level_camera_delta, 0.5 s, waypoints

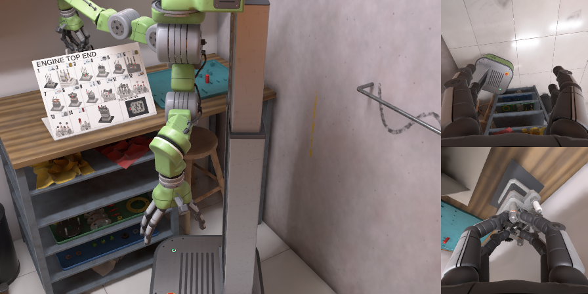R -575 756 1928, 7 97 22, -94 0 33, 19, tips 18 -17 147, 18 17 146, -18 17 147, -18 -17 146. L -102 857 942, 0 100 0, -92 0 -40, 126, tips 18 74 147, 18 -74 147, -18 -74 147, -18 74 147. Base. Camera 1782, 1 54 84, 100 -2 0

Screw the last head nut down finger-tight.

R485498495515375504499t500500500i500500500m500500500r500500500 L500500500500500500500 B500500499
